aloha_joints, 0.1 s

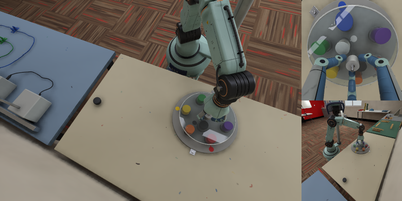R joints -44 11 91 -11 69 20, 372 315 71, 1 -1 -100, 88 47 0, 35, tips 0 -24 146, 22 15 146, -22 14 147. Torso joints 57. Base. Camera 671 265 703, -31 -28 -91, -57 82 -6
[-0.775, 0.186, 1.580, -0.188, 1.213, 0.342, 0.24, 0.000, -0.024, 0.146, 0.022, 0.015, 0.146, -0.022, 0.014, 0.147, 0.057, 0.000, 0.000, 0.000]

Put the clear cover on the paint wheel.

[-0.774, 0.186, 1.580, -0.187, 1.213, 0.341, 0.36, 0.000, -0.033, 0.146, 0.029, 0.017, 0.146, -0.030, 0.018, 0.146, 0.057, 0.000, 0.000, 0.000]
